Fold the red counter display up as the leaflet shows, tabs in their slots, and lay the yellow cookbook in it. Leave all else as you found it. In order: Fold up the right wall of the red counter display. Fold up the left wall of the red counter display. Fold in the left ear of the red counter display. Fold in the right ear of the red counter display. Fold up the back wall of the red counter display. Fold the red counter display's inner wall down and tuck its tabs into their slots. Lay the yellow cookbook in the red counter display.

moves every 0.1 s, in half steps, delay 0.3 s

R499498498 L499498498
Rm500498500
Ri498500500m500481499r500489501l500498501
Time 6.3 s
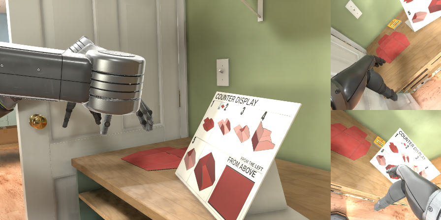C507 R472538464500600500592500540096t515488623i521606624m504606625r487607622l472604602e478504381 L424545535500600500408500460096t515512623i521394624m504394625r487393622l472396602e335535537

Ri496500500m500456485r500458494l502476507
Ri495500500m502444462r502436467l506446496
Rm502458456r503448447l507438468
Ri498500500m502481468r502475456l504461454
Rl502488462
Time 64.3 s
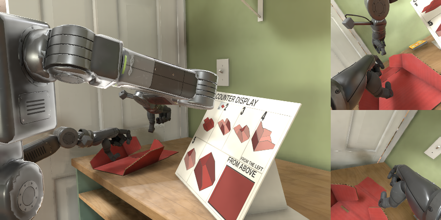C507 R490557563500594534540469586027t516518607i516576607m506543574r490540566l478539560e520513457 L462572536556575534442565452028t516483607i516423608m506456574r490460566l479460559e358570465

R532522542476504498500 L499504460503526497500
R533534552470504500500 L497508461503528497500
R523540547470504500500 L496508472501520497500
R515550542471504502500 L498506484502512499500
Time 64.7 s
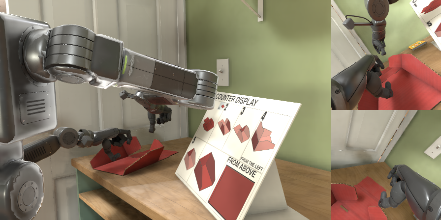C507 R491558564500595531540471587027t516518607i516576607m506543574r490540566l478539560e519513458 L462572534558575532440566454028t516483607i516423608m506456574r490460566l479460559e356569467

R505556539472504504500 L499506490
R499562532474504505500 L497504497
R494564532474502505500 L497504499
R494548519482502502500
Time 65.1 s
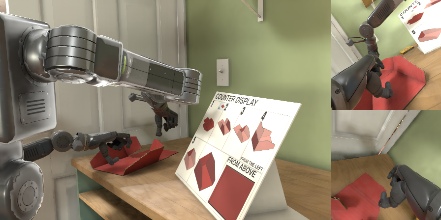C507 R497567573500599510543491590027t516518607i516576607m506543574r490540566l478539560e510512471 L462574528563574525435567464028t516483607i516423608m506456574r490460566l479460559e347568474

R494522508
hold
L501498496
R501496497500500500500
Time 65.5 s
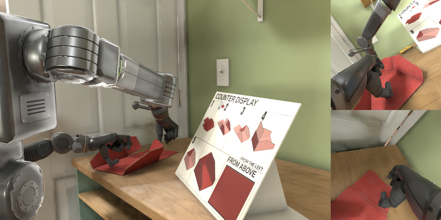C507 R496580579496600492544509589027t516518607i516576607m506543574r490540566l478539560e493514483 L462575528563574525435567465028t516483607i516423608m506456574r490460566l479460559e346568474

R499498498
hold
hold
hold
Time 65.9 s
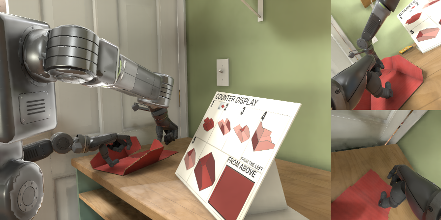C507 R497580579496600492544509589027t516518607i516576607m506543574r490540566l478539560e492514483 L462575528563574525435567465028t516483607i516423608m506456574r490460566l479460559e346568474

R497496499 L496496499
hold
hold
R497496497
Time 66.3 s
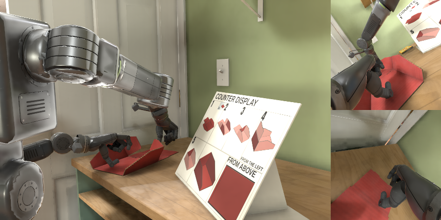C507 R496580579496600492544509589027t516518607i516576607m506543574r490540566l478539560e492514483 L462575528563574525435567465028t516483607i516423608m506456574r490460566l479460559e346568474

hold
hold
R504512501 L499508498
R507526502 L499516496498502501500
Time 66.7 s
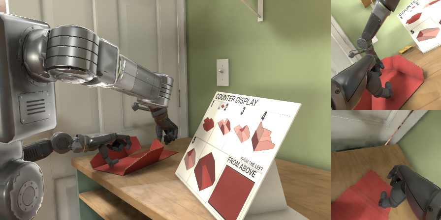C507 R496580579496600492544509589027t516518607i516576607m506543574r490540566l478539560e492514483 L462575528563574525435567465028t516483607i516423608m506456574r490460566l479460559e346568475

R502528499 L499522496
R497520497502502499500 L500518500
R493508492 L500516500
R492504488 L503516501
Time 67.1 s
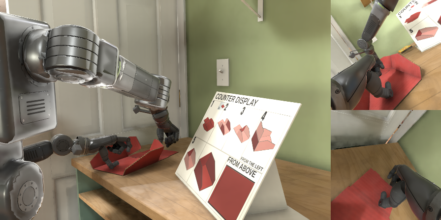C507 R497584579496600492544509589027t516518607i516576607m506543574r490540566l478539560e490515484 L462577528563574523434567465028t516483607i516423608m506456574r490460566l479460559e346568475

R493500487 L503516503t500502500
R494500489 L503516503
R495498493 L503516503t499502500
R497498497
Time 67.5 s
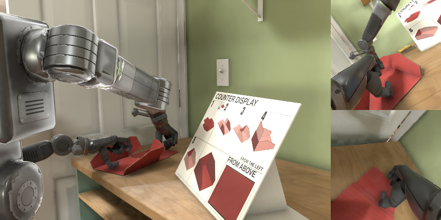C507 R496586578496600493545508589027t516518607i516577607m506543574r490540566l478539560e490517483 L462577528562575523434566464027t516482606i516423608m506456574r490460566l479460559e346567476

Ri501496500
Ri501495500
hold
Ri501494499 Lt498501500
Ri501494499
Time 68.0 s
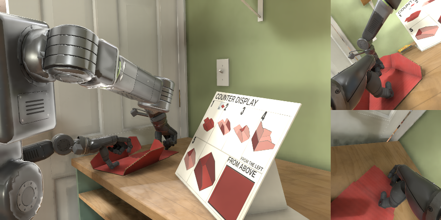C507 R495585577497600493545508589028t516518607i516580608m506543574r490540566l478539560e493517482 L462577528562575523434566464028t517483607i516423608m506456574r490460566l479460559e347567476

R497498497i501493498
R497494497
R497490497i501492498e508490499
R495488498
R494486496i501491498 Lt498500500
R494484494
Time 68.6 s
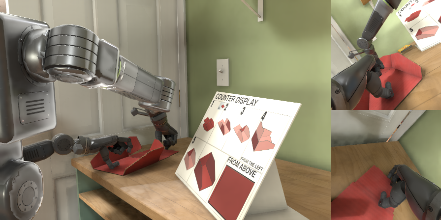C507 R496585577497600493545508589028t516518607i516579608m506543574r490540566l478539560e493517482 L462577528562575523434565464029t517483607i516423608m506456574r490460566l479460559e347567476

R494482494i501490497 Lt497499499
R493482492
R490484491
R487484488i502489497
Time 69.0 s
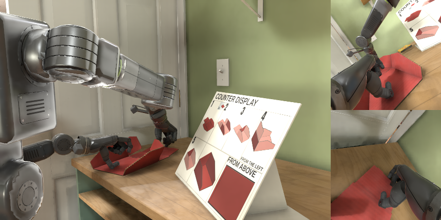C507 R495582576497600493545508589028t516518607i516579608m506543574r490540566l478539560e495515481 L462577528562575523434565464028t517483607i516423608m506456574r490460566l479460559e347567476

R487482488 Lt499502500
R487480488i501493498
R492476490i499505502 Lt500503500
R492480488i499507502 Lt500504500
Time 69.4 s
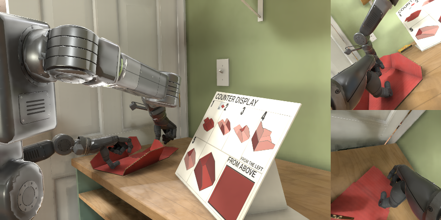C507 R494579575496600493545508589024t516518607i517572606m506543574r490540566l478539560e497514480 L463578528562575523434566464026t515481606i516423608m506456574r490460566l479460559e347567476

R488480485t500499500i499506502
R485478482
R485476482 Lt500505501
R485480480i500501500
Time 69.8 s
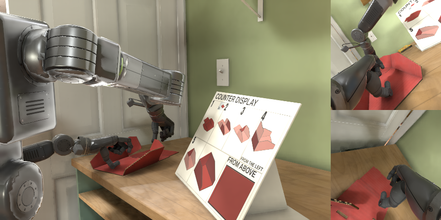C507 R492575572496600493545508589026t516518607i517574607m506543574r490540566l478539560e501512478 L462577528562575523434566464026t515481606i516423608m506456574r490460566l479460559e347567476

R485484480 Lt501505500
R483488481 Lt501505500
R495478487499496503500t499495505i499505505e514484493 Lt501505500
R515460499498490505500t499493508i499507508
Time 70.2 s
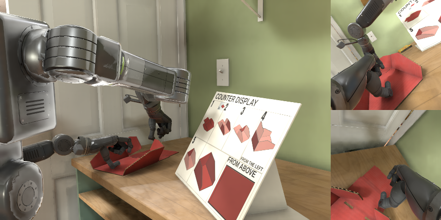C507 R489571568497600493545508589027t516517607i516576608m506543574r490540566l478539560e504511476 L463577528562575523434566464027t515481607i516423608m506456574r490460566l479460559e347567476

R539456508496484508500t499495504i499505504 Lt500506500
R562470512495478510500t500494508i500507509 Lt500506499
R575496508496472512500i500504506
R574518500498470513500t500493510i500506510
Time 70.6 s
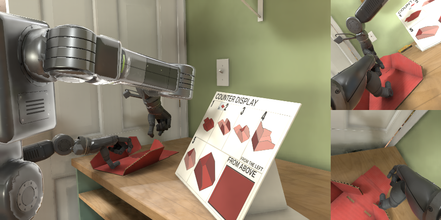C507 R490565567495600492541510591036t515512613i515582614m506543574r490540566l478539560e507508474 L462577529562575523434566464027t516482607i516423608m506456574r490460566l479460559e347567476

R567538487498470513500t500498504i500502504
R555548481498474513500t499494505i500506504 Lt501506499
R537546479499478509500t502490502i500510501
R516540480499484503500t500485501i500514500
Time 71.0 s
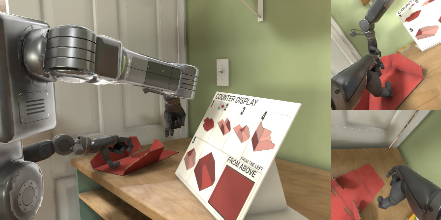C507 R504565568488598487522515596046t516505621i515590623m506543574r490540566l478539560e509508472 L463577529562575523434566464027t516482607i516423608m506456574r490460566l479460559e347567476

R503526484500490500500t500488499i500511499 Lt501506498
R499512492t499492499
hold
hold
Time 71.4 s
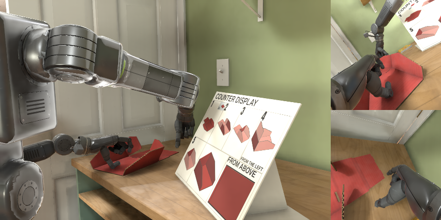C507 R511575563485598484507517598065t516493624i515602625m506543574r490540566l478539560e509513471 L463577529562575523434566464028t516482607i516423608m506456574r490460566l479460559e347567476

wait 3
R496498501
hold
hold
Lt501506498
Lt501506497
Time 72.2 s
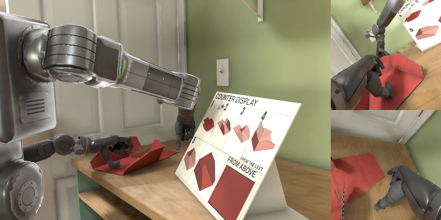C507 R511576563485598484507517598071t515488623i515604624m506543574r490540566l478539560e509514470 L463577529562575523434566465028t516483607i516423608m506456574r490460566l479460559e347567477

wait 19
Lt502506497
hold
hold
hold
hold
R483504525501514496500t499506502i500498501 L496510495
R467510550503528490500t499512501i500492501 L495504493
R455514560504532488500t500515501i500488501 L493500492
R459512552504532488500t500511498i500488498 L494496494
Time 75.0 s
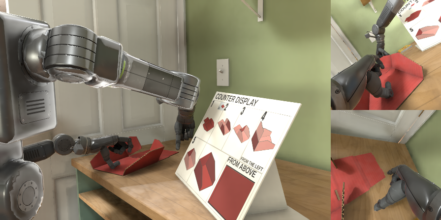C507 R511576563485598485507517598071t515488623i515604624m506543574r490540566l478539560e509514470 L463577529562575523434566465028t516483606i516423608m506456574r490460566l479460559e347567477

R463512540504528488500t500509494i500489492 L496496495
R466512531504526488500t500510487i500488484 L498494494t500504497
R469514521504522488500t501511485i501489485 Lt499504497
R472512516502520489500t500504491i500497493 Lt499501498
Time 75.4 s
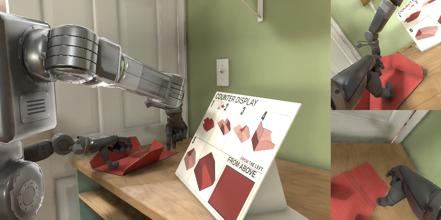C507 R503579575489599489530513594048t515504624i515590624m506543574r490540566l478539560e500514478 L462577528562575523434566465030t518485607i516423608m506456574r490460566l479460559e346567476

R482506508501512491500t501505493i501497496 Lt499499499
Rt500505499i500497500m500500499r500500499l501500499 Lt499498499
R499498498t500501498i500499498m500501500r500500499l501500500
Rt500504498i501496498m500500499l501500499
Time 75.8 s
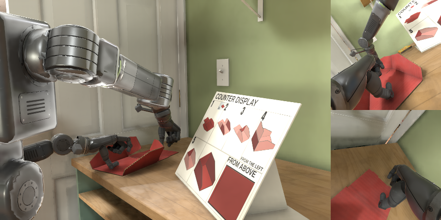C507 R498582579495600492545509589031t516514610i516579610m506543574r490540566l478539560e492514483 L462576528563574523434566465030t517485607i516423608m506456574r490460566l479460559e346567475

Rt500499498i500500499m500500501r500500501l500500501
Rt500500499l500501500
Rl500500501
R497498497i500501500l500500499
hold
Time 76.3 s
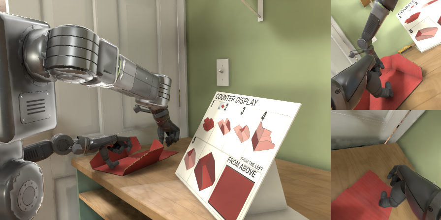C507 R498582580496600493545508589026t516518606i516575607m506544575r490540566l479539560e490514484 L462576528563574523434567465028t516483606i516423608m506456574r490460566l479460559e346567475

R499498496
hold
Rl500500501
hold
R497502497 L497500499
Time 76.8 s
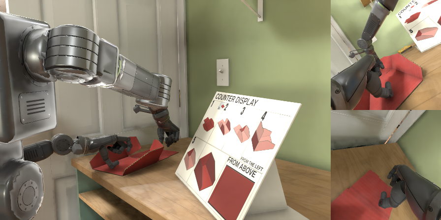C507 R498582579496600493545508589027t516518606i516576607m506544575r490540567l479539559e491515484 L462576528563574523434567465028t516483606i516423608m506456574r490460566l479460559e346567475

R496508495 L496502495
R495512493r500500499e502500499 L496508495500502500500
R495514493 L496512495
R495510491 L497516499
R492506488 L500516500t500501500
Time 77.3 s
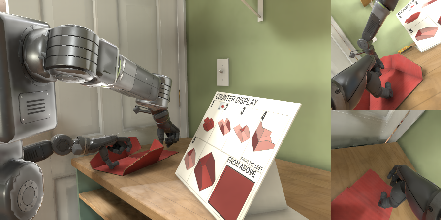C507 R498583579496600493545508589027t516518606i516576607m506544575r490540567l478539560e491515484 L462577527563574523434567465028t516483606i516423608m506456574r490460566l479460559e346567475

R492502488 L501516504
R492500490 L503516503
R493500492 L503516503t500503501
hold
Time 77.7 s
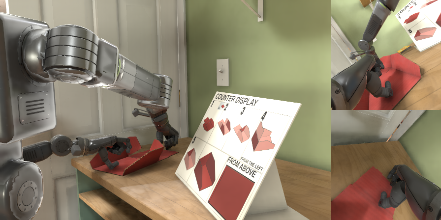C507 R496586577496600493545508589027t516518606i516576607m506544575r490540566l478539560e492516483 L462577527563574523434566465026t516481606i516423608m506456574r490460566l479460559e345567476

hold
Ri500496500 Lt498502500
Ri500495500
Ri501495500
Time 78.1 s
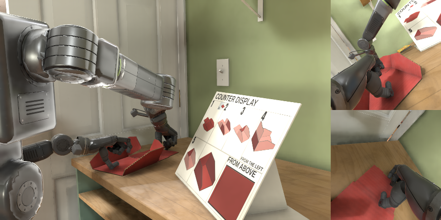C507 R496586576497600493545508589029t516518606i516579607m506544575r490540566l478539560e494516481 L462577528562575522433566465028t517483607i516423608m506456574r490460566l479460559e346567476

R496502495i501494500 Lt498501500
R495502493
R495500493i501493499
R494498494498500501500i501492499 Lt498501500
R494494496i501491498
R494492496i501490498
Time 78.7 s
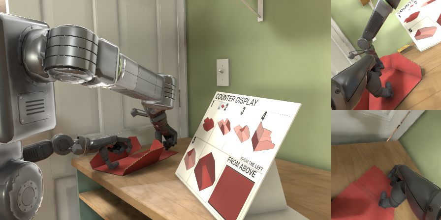C507 R495585576497600493545508589029t516518606i516580608m506544575r490540566l478539560e495515481 L462577527562575522433565464028t517483607i516423608m506456574r490460566l479460559e346567476

R494490496i502489497 Lt497501500
R494488496i502488497 Lt497501499
R494486494
R494486494i502487496 Lt497500499
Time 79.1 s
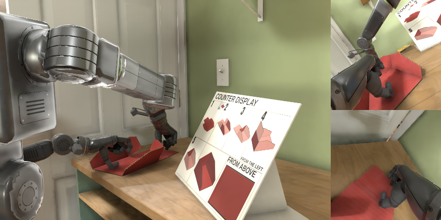C507 R495584575496600493546508589029t516518606i515581609m506544575r490540566l478539560e496515481 L462577527562575522433565464028t517483607i516423608m506456574r490460566l479460559e346567476

R494492494i502486496
Ri502486495
hold
R495498498i500497499
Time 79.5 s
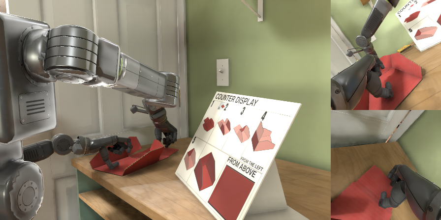C507 R495582575496600493546508589029t516518606i516580609m506544575r490540566l478539560e497514480 L462577527562575522433565464028t516483606i516423608m506456574r490460566l479460559e346567476

Ri499507503
Ri498509503
Lt500503500
R501498504
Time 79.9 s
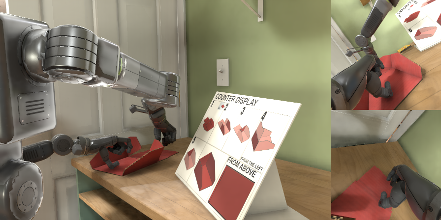C507 R494582574496600492546508589022t516518606i518567604m506544575r490540566l478539560e497514480 L462577527562575523433566464026t515481606i516423608m506456574r490460566l479460559e346567476

R502498506
Lt500503500
hold
Lt500504500
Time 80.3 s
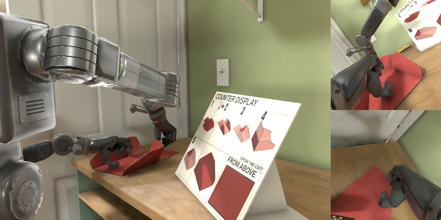C507 R495582575496600492545508589027t516518606i516576607m506544575r490540566l478539560e497514480 L462577527562575523433566465027t515482606i516423608m506456574r490460566l479460559e346567476

hold
R500496500t499496503i499504503
R503486503t499493508i499507508
R506476504t499496502i499503502
R506476506t500494507i500506508
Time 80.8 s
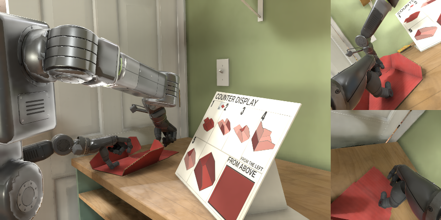C507 R495581575496600492545508589027t516518606i516576607m506544575r490540566l478539560e497514481 L462577528562575523433566465028t516482607i516423608m506456574r490460566l479460559e346567476

R506482504t500493510i500508512
R503492503t499493512 Lt500504500
R503502503t500498505i500500501 Lt500504499
R501512504t500501498 Lt501504499
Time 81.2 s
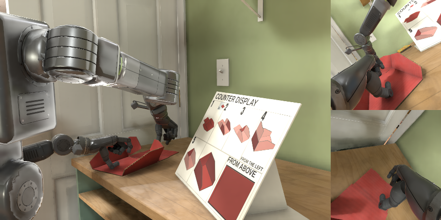C507 R496578576496600493545508589038t515511614i515584616m506544575r490540566l478539560e497512481 L462577528562575523433566465028t516482607i516423608m506456574r490460566l479460559e346567476

R501514502t499502497i500498496
R499510503t500500498
hold
R498498501t499500500
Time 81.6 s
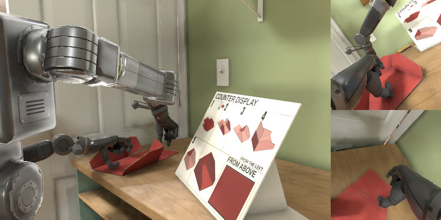C507 R497579577496600492545509589042t515507621i515586621m506544575r490540566l478539560e496512482 L462577528562575523433566465028t516483607i516423608m506456574r490460566l479460559e346567476

Rt499500500
Rt500500499
Rt501500500
hold
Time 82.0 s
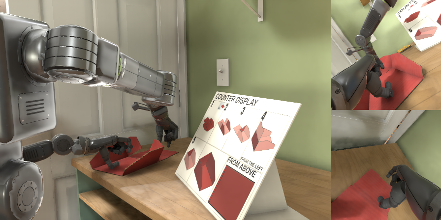C507 R497580577496600492545509589043t514507620i515587620m506544575r490540566l478539560e495513482 L462577528562575523433566465028t516483607i516423608m506456574r490460566l479460559e346567476

R499498498
hold
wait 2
R497508497 Lt500504498
R496516495500502500500
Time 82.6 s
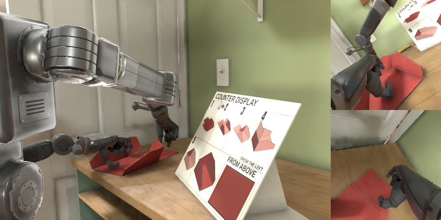C507 R497579577496600492546508589043t515507620i515587620m506544575r490540566l478539560e496513482 L462577528562575523433566465028t516483607i516423608m506456574r490460566l479460559e346567477

R497518492
R496512495
hold
hold
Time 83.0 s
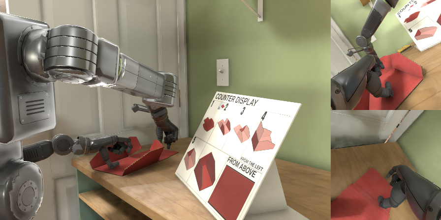C507 R496582576496600492546509588043t515507620i515587620m506544575r490540566l478539560e495514481 L462577528562575523433566465028t516483606i516423608m506456574r490460566l479460559e346567477

R499504498
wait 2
R495504493
R492504488i501499501
R492504488
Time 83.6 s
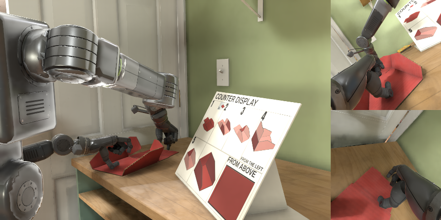C507 R496582576496600493546508588043t515507620i515587620m506544575r490540566l478539560e496515481 L462577528562575523433566465028t516482606i516423608m506456574r490460566l479460559e346567477

R494504489
hold
Ri500496501
Ri500496500
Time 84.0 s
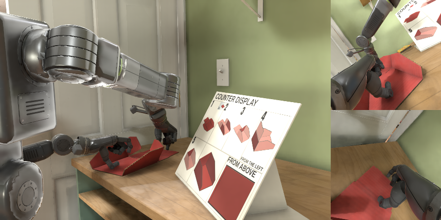C507 R495582574496600493546507588044t515507620i515589620m506544575r490540566l478539560e497515480 L462577528562575523433566465028t516483606i516423608m506456574r490460566l479460559e346567476

hold
Ri501496500
R497506497t500502500i500497500m500500499 Lt500505499
R497508497t500506500i500493500m500500498r500500499l501500498 Lt501505499
R497510497t501513499i501486499m500500497r500500497l501500497
R497512497t501519497i502479497m500500497
R497514497t501512498i502485498m500500497r500500497l501500497
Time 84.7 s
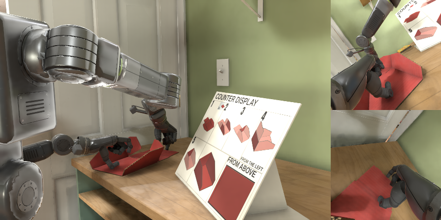C507 R495582574496600493546507588042t515508620i515587620m506544574r490540566l478539560e498515479 L462577528562575523433566465028t516483606i516423608m506456574r490460566l479460559e346567476

R496518495t501507498i502487498m500500497r500500497
R496518495i502487498m500500497l500500498
R496520495t501502499i502487498m500500497r500501498l500501498 Lt500504498
Rt500497493i502490489m500500505r500500503l500500502
